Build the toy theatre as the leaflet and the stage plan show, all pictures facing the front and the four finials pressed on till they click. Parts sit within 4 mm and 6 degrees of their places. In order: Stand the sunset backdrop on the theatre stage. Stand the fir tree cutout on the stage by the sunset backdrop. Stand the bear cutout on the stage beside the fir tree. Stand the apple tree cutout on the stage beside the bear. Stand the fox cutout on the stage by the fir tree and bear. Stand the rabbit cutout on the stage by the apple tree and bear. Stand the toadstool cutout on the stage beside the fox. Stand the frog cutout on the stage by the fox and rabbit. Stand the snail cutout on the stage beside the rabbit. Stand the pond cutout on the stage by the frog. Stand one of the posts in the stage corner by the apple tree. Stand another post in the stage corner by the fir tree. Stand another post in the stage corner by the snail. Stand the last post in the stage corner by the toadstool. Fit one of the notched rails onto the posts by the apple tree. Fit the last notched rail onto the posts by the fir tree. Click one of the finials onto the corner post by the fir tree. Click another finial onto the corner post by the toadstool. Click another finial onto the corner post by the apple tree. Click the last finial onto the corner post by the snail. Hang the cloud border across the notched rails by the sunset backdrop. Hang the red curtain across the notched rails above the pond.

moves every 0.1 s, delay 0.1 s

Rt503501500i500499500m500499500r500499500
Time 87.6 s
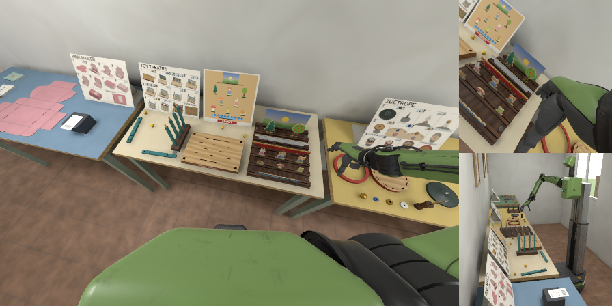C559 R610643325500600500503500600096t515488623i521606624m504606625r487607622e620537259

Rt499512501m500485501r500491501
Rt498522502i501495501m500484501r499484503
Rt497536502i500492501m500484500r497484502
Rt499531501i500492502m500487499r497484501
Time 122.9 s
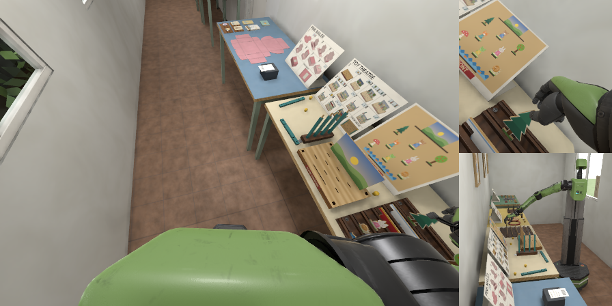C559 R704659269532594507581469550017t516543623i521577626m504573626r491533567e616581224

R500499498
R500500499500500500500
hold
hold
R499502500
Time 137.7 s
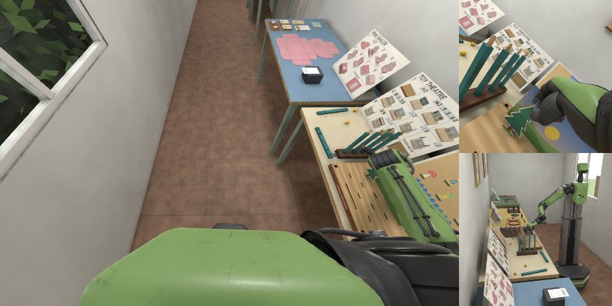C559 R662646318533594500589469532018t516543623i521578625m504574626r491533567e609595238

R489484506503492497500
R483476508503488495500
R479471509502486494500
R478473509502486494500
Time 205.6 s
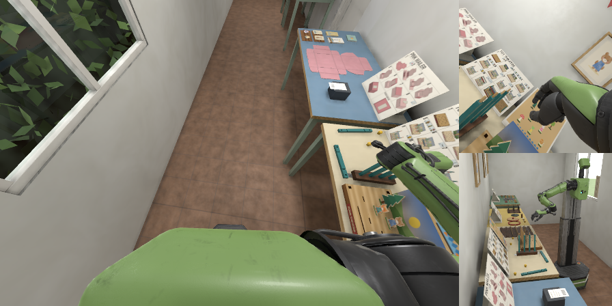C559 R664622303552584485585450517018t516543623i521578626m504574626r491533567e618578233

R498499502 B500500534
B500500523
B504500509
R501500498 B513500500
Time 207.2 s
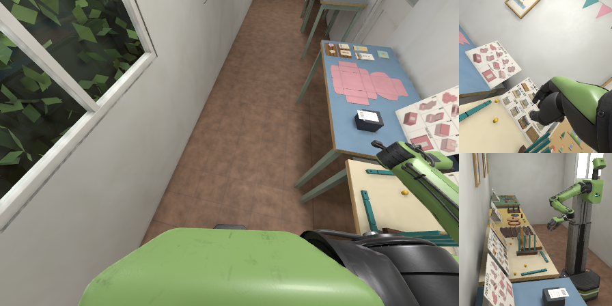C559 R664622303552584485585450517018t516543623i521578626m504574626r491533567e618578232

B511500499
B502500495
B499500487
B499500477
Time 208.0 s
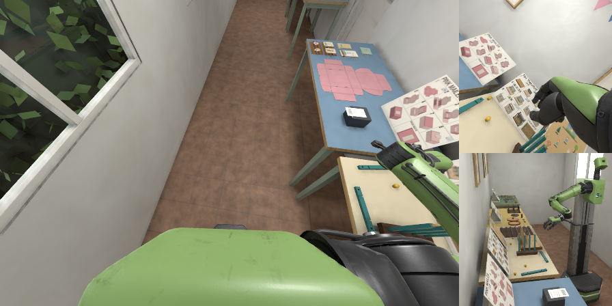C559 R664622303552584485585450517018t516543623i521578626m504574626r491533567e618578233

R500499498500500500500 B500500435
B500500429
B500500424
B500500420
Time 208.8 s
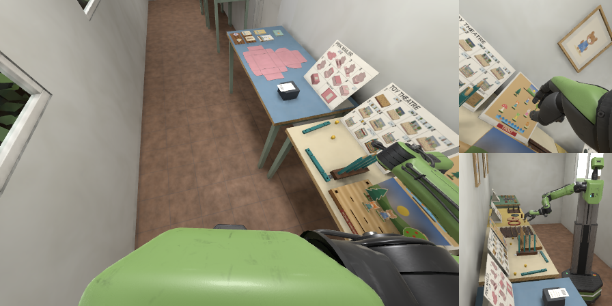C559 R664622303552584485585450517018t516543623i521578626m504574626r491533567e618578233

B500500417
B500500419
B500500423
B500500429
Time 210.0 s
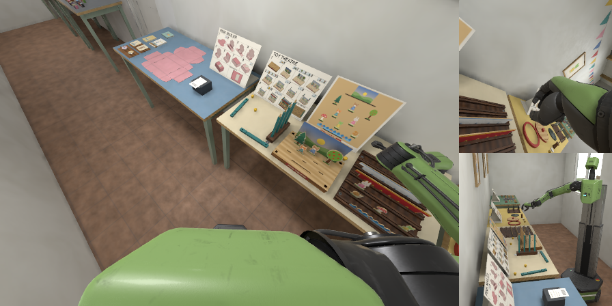C559 R664622303552584485585450517018t516543623i521578626m504574626r491533567e618578233

hold
hold
hold
hold
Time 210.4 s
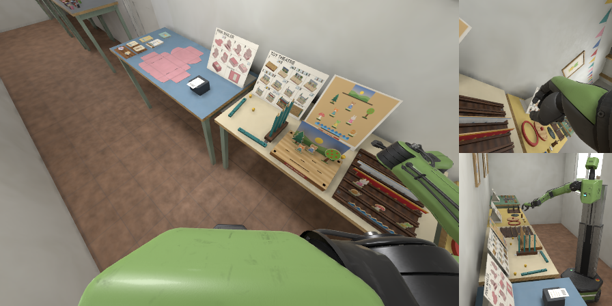C559 R664621303552584485585450517018t516543623i521578626m504574626r491533567e618578233

R502507503499496501500
R504516508499491503500
R505524511498486504500
R506529512498483505500
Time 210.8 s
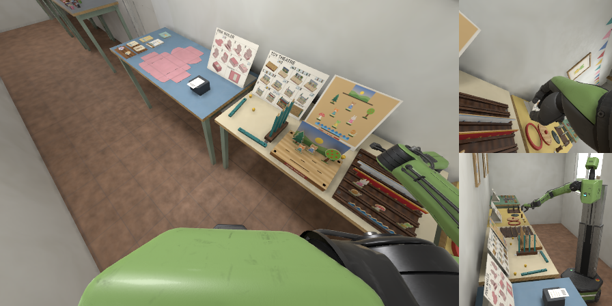C559 R665626305551585488585453524018t516543623i521578626m504574626r491533567e618578233

R505531511498482505500
R504530510499482506500
R503528510499481506500
R502527509500481505500
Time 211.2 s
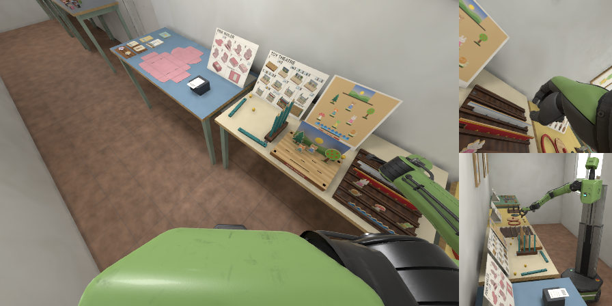C559 R667638310546589498579460547018t516543623i521578626m504574626r491533567e617580230

R500525507500482506500
R499523504501483506500
R498521502501483506500
R497520501502483506500
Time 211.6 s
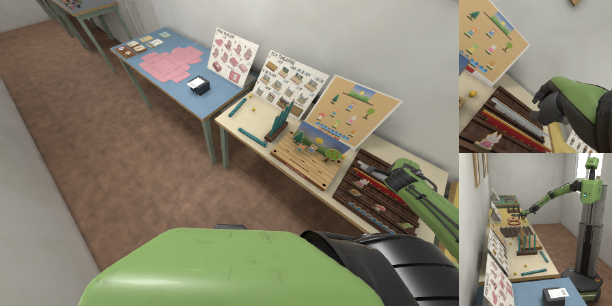C559 R667649313538592509567465566018t516543623i521578626m504574626r491533567e616581228

R496519500502483506500
R494517499502483505500
R494514497503485505500
R494510497503487505500
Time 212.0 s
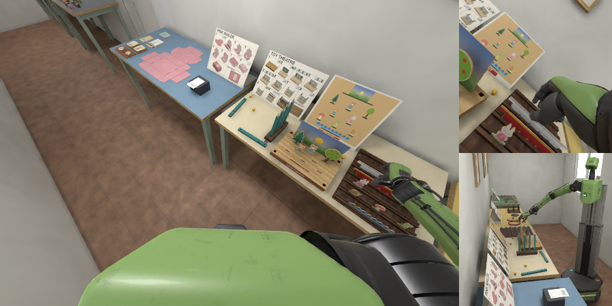C559 R665656313528594520552468579018t516543623i521578626m504574626r491533567e616582226

R495507497502491503500
R496505497501494502500
R498503498501497501500
R499501499501498501500
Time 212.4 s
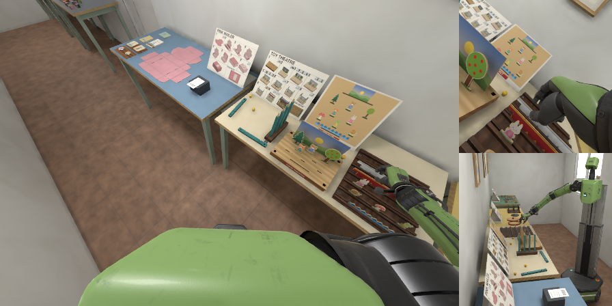C559 R663659312521594526543468584018t516543623i521578626m504574626r491533567e615583224

R499500500
hold
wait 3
R500500499
hold
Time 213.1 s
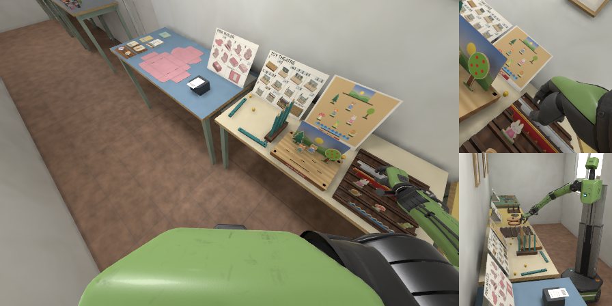C559 R663660312520594527543467584018t516543623i521578626m504574626r491533567e615583224

hold
hold
R500502500
R500509500e500509500
R500518500e500518500
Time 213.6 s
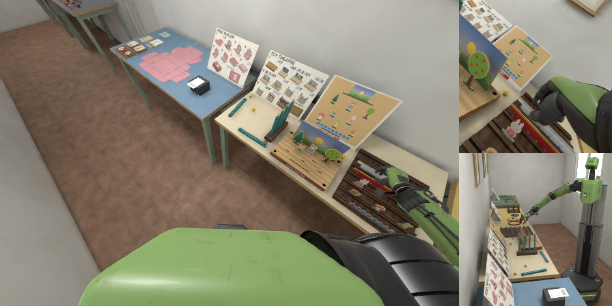C559 R663660311520594527543467584018t516543623i521578626m504574626r491533567e615583224

R500523500e500523500
R500522501e500522500
R500518500e501517500
R500509500e503508500
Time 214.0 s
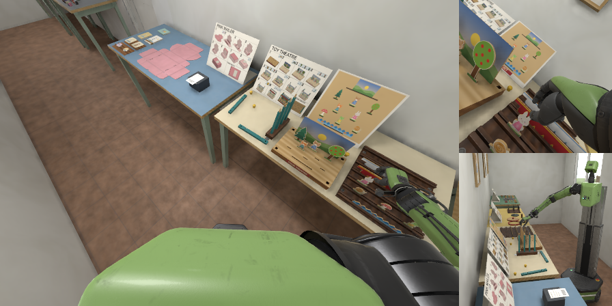C559 R663660311520594527543467584018t516543623i521578626m504574626r491533567e615582224

hold
hold
hold
hold
hold
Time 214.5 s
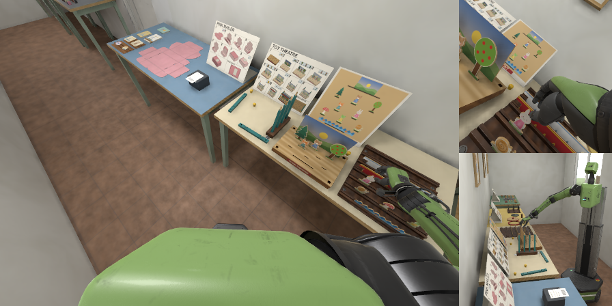C559 R663659311520594526543467584018t516543623i521578626m504574626r491533567e615583224

R499504500e500505500
R499512500e500512500
R500520500e499521500
R501524500e499524500
R501522501e500522500
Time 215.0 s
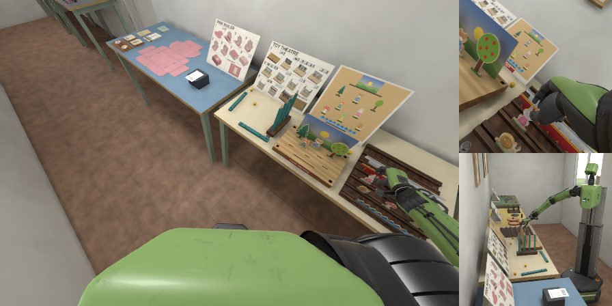C559 R663660311520594527543467584018t516543623i521578626m504574626r491533567e615584224

R500516501e502515500
R499507500
hold
hold
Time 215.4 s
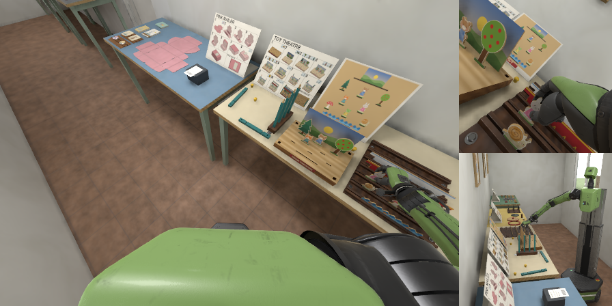C559 R663659311520594526543467584018t516543623i521578626m504574626r491533567e615583224

hold
hold
R500500500t502511495i500493500m500493500
Rt504518491i500492501m500494502
Ri500492500m500494501
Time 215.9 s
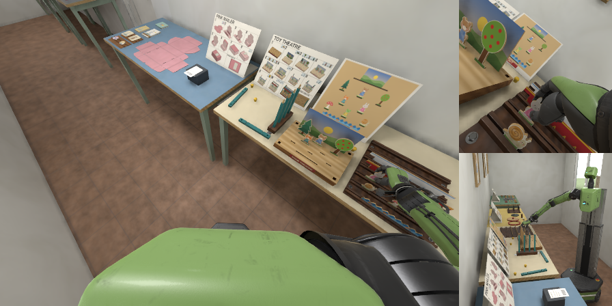C559 R663660311520594526543467584015t516545622i521577626m504573626r491533567e615583224

Ri500491499m500493500
Rt502509494i499489498m500491499
Rt502513491m500491499
Rt503516488m500491499
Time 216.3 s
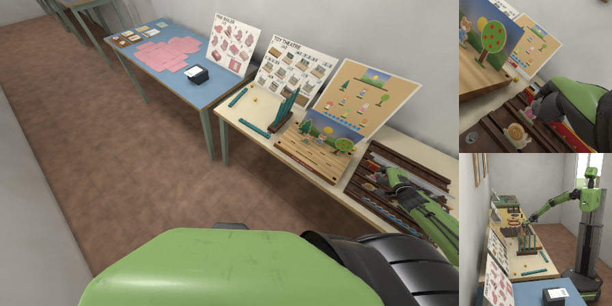C559 R663660311520594526543467584000t519557617i522570626m504565627r491533567e615583224

Rt503520484m501490497
Rt503521484
Rt501519487
hold
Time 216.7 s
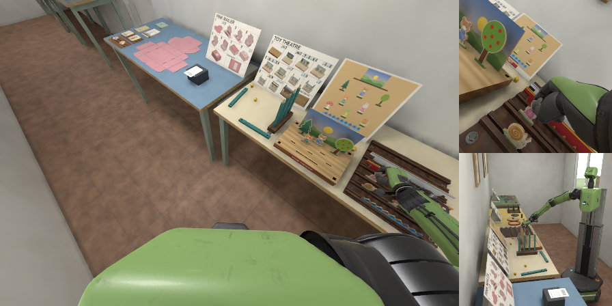C559 R663660311520594526543467584000t520559615i521571627m504564628r491533567e615583224

hold
hold
R500495501e500495500
R500487501e500487500
R500478500e501478500
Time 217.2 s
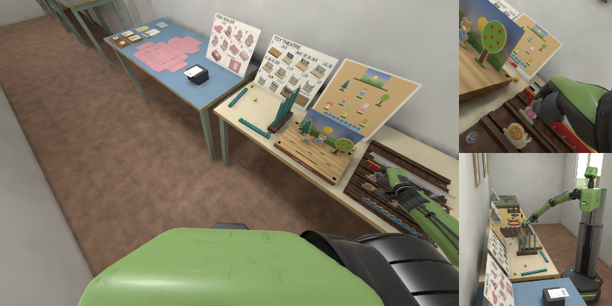C559 R663660311520594526543468584000t520559616i521571627m504565628r491533567e615583224

R499474500e501474500
R499475500e500476500
R500481500e498482500
R500489499e499489500
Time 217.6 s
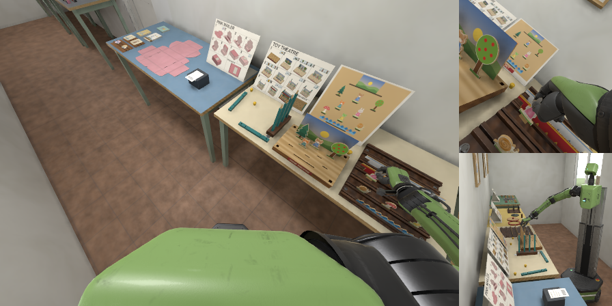C559 R663659312520594526542468585000t521560615i521572627m504565628r491533567e616582224

hold
hold
hold
hold
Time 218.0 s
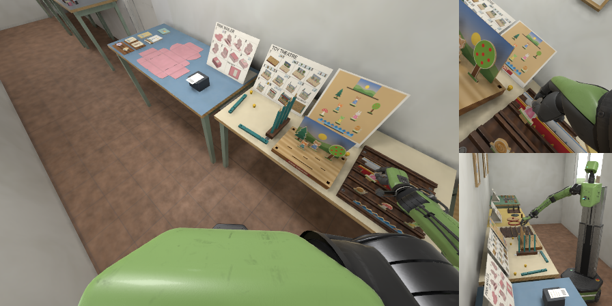C559 R663660311520594526543467584000t521560615i521572627m504565628r491533567e615583224

hold
R500497500
R500492500e500492500
R499488500e500488500
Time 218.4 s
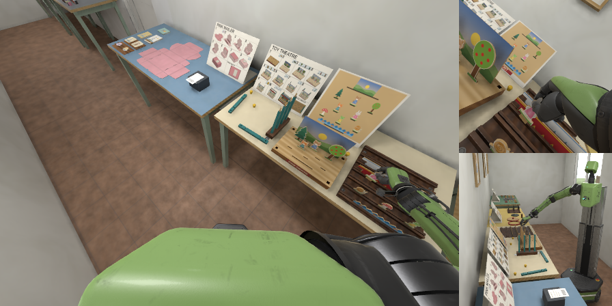C559 R663659311520594526543468584000t521560615i521572627m504565628r491533567e615583224

R499488500e500488500
hold
hold
hold
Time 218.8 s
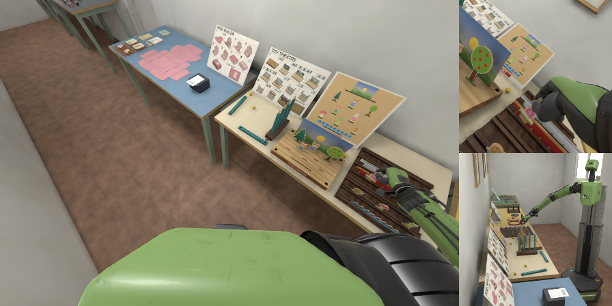C559 R663660311520594526542467584000t521560615i521572627m504565628r491533567e615583224

hold
hold
R491497505
R481495510499500500500
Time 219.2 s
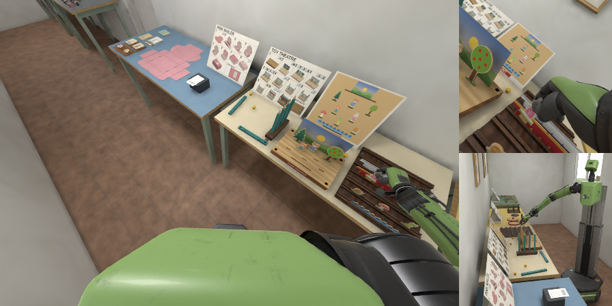C559 R663660311520594526543467584000t521560615i521572627m504565628r491533567e615583224

R470491516498501499500
R463487518498502499500
R459483517498502499500
R460482513498502499500
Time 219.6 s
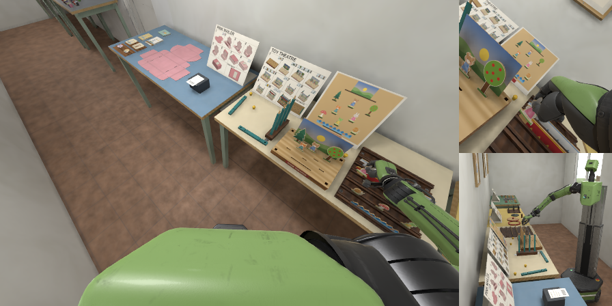C559 R650656318521595524544469584000t521560615i521572627m504565628r491533567e616581224

R465483509499502500500
R471485506
R480489504500501500500
R487493502
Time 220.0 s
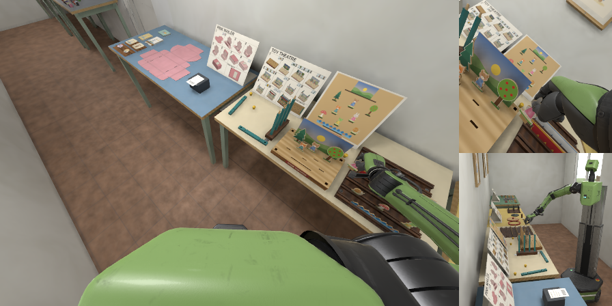C559 R637649322522595522546470584000t521560615i521572627m504565628r491533567e617578225

R492496501
R494497501
hold
R498499500
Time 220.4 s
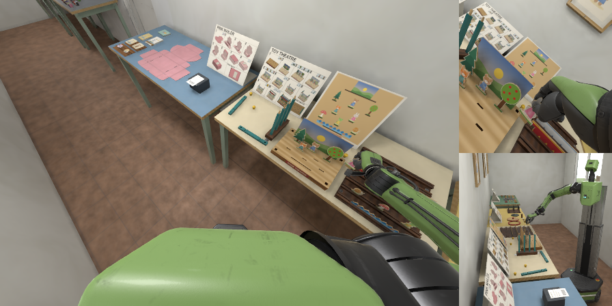C559 R633647322523595522546470583000t521560615i521572627m504565628r491533567e618578225

hold
hold
hold
B500500505
B500500519
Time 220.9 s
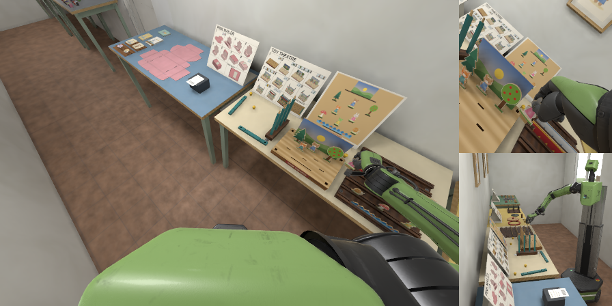C559 R633647322523595522546470583000t521560615i521572627m504565628r491533567e618577225

R499500501 B500500537
R498500502 B500500550
B500500551
B500500542
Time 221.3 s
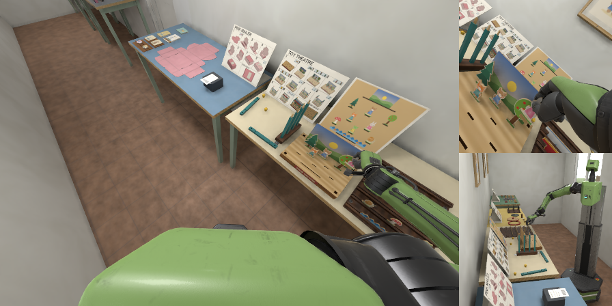C559 R633647323523595522546469583000t521560615i521572627m504565628r491533567e617578222

B500500523
hold
R501500498
hold
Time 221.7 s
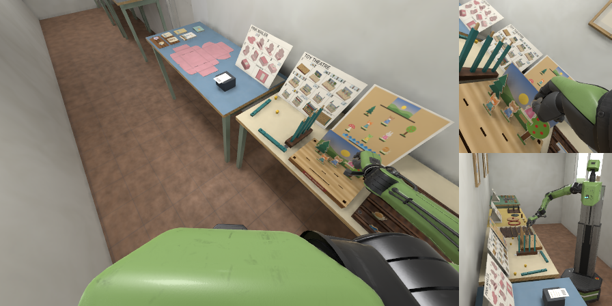C559 R633647322523595522546470583000t521560615i521572627m504565628r491533567e617578225

hold
hold
R500508500500500501500
R500518499
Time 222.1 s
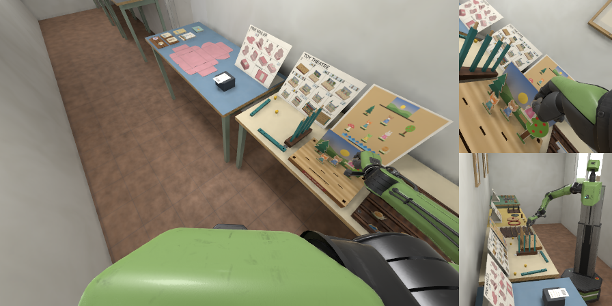C559 R633647322523595522546470583000t521560615i521572627m504565628r491533567e618578225

R500529498500500501500
R500534500500500501500
R500531501500501501500
R500524502499501500500
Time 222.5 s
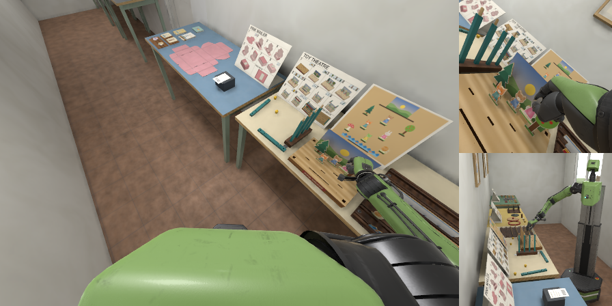C559 R633660322521595522547471583000t521560615i521572627m504565628r491533567e610591223

R501517501
R501511501
R501506500500500500500
R500503500
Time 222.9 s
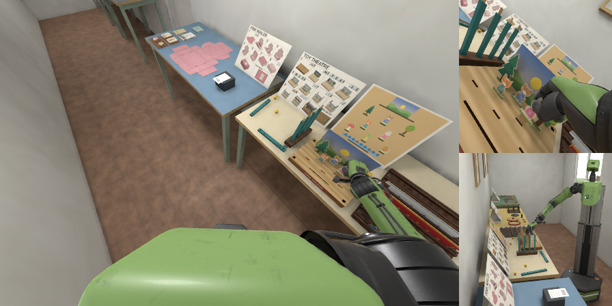C559 R633666322521596521547472583000t521560615i521572627m504565628r491533567e605600224

R500502500
hold
R500501500
hold
hold
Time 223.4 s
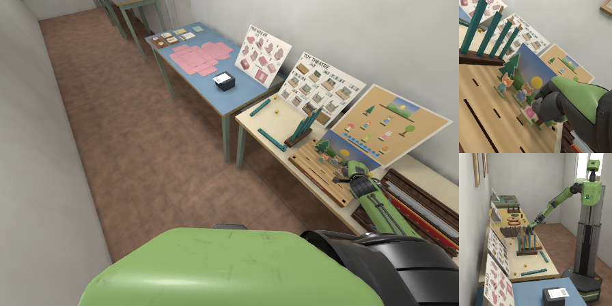C559 R634667322521596521547472584000t521560615i521572627m504565628r491533567e604601224

hold
R499501500
R499503500e500504500
R500505500e500506500
R500504500
R500501500
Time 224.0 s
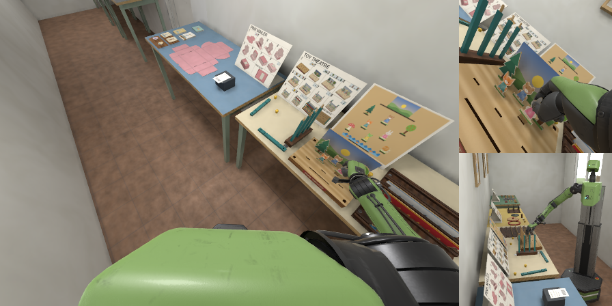C559 R634667322521596520547472584000t521560615i521572627m504565628r491533567e604601224

hold
hold
R499500500
hold
R499500500
hold
hold
R499500500
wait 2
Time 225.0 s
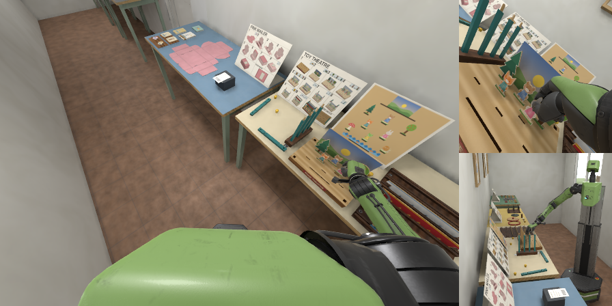C559 R633667322521596520547472584000t521560615i521572627m504565628r491533567e604601224

R499500501
hold
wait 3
R500502500e501503500
R500504500
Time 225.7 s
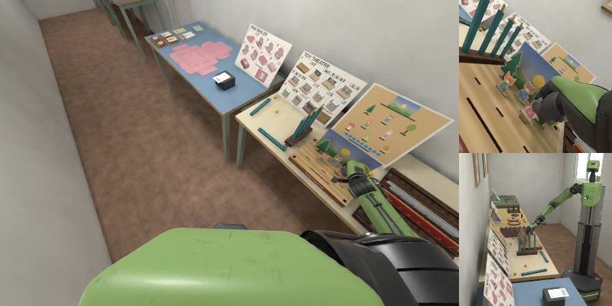C559 R633668322521596520547472584000t521560615i521572627m504565628r491533567e603601224

hold
hold
hold
hold
R499500500
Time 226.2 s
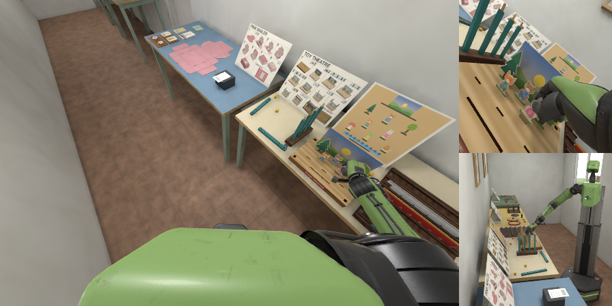C559 R633667323521596521547472584000t521560615i521572627m504565628r491533567e604601225

R499498500
hold
hold
hold
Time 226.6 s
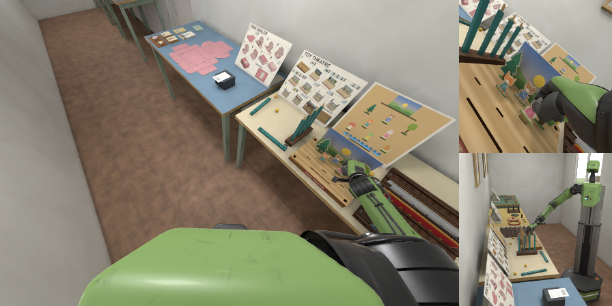C559 R633667323521596521547472584000t521560615i521572627m504565628r491533567e604601224

R500499499
hold
R500499499
hold
hold
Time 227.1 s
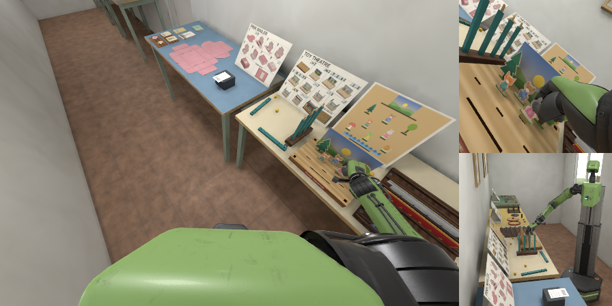C559 R633666322521596520547472584000t521560615i521572627m504565628r491533567e604600224

hold
hold
R500499500
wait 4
R500499500
hold
R500500500
R500501500
